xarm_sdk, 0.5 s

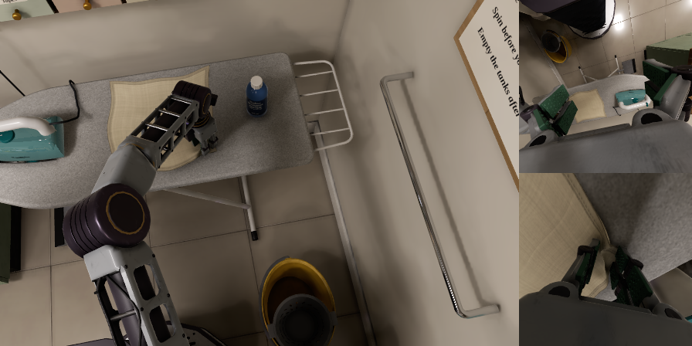R 694 -325 899, 0 -1 -100, -82 -57 0, 29. L 424 71 1343, 0 0 -100, 0 100 0, 112. Camera 155 -381 2002, 36 -7 -93, -18 -98 0
right.set_servo_cartesian([694.3, -324.9, 898.9, 180.0, -0.5, -55.6])
right.set_gripper_position(220)
left.set_servo_cartesian([423.6, 70.9, 1342.6, 180.0, -0.1, -179.9])
left.set_gripper_position(850)

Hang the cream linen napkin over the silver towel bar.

right.set_servo_cartesian([697.3, -321.1, 894.0, 179.8, -0.4, -55.6])
right.set_gripper_position(60)
left.set_servo_cartesian([423.6, 70.5, 1342.7, 180.0, 0.0, -180.0])
